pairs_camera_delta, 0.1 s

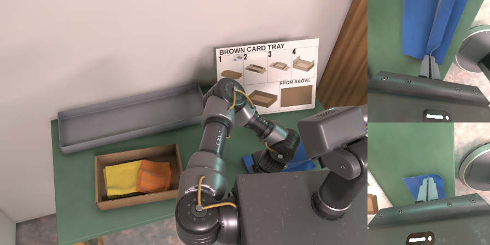R 494 135 1357, -6 34 94, 26 91 -31, 2. L 272 187 1323, -6 33 94, 26 92 -31, 2. Base. Camera 1203, -2 -61 -79

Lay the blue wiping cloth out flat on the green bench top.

R: position x=+1 y=+11 z=+2 rotation rx=+1.1 ry=-0.5 rz=+0.4 grip=-2 | L: position x=+1 y=+13 z=+2 rotation rx=+1.1 ry=-0.3 rz=+0.1 grip=+1
